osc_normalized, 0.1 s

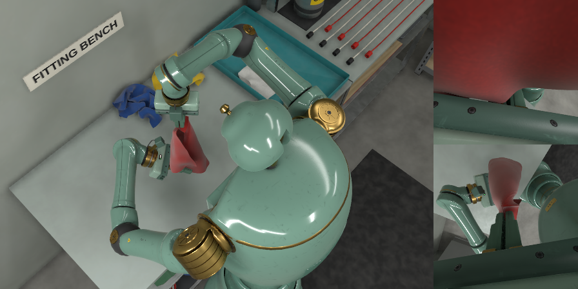R 380 12 1264, 0 0 -100, -77 -64 0, 3. L 369 9 984, -74 -53 -42, -58 81 0, 2. Base. Camera -143 450 2330, 33 -37 -87, -74 -67 1

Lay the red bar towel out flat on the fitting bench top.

[0.004, -0.013, -0.008, -0.011, 0.007, -0.096, 0.91, 0.007, 0.034, 0.005, 0.015, -0.007, 0.020, 0.92, 0.000, 0.000, 0.000]
